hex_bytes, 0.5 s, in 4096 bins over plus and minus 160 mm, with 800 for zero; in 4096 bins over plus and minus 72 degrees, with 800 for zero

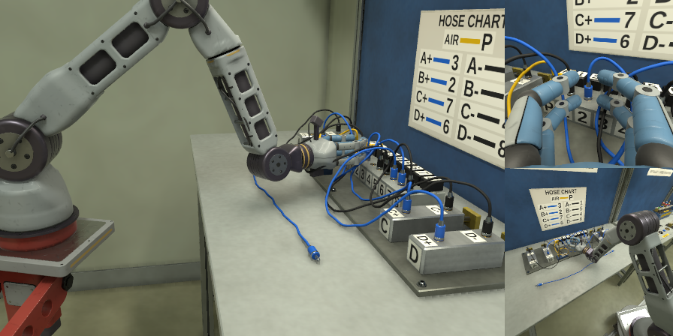R 254 301 1072, 86 0 50, 50 -6 -86, 22, tips 19 -19 146, 18 19 146, -18 18 146, -18 -18 146. Base. Camera 402, 0 32 95, 100 0 0

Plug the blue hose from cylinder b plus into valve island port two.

AE556F4CF99481C6A3D7D80080D7FF8007EA8058007E77FB800800800800800800
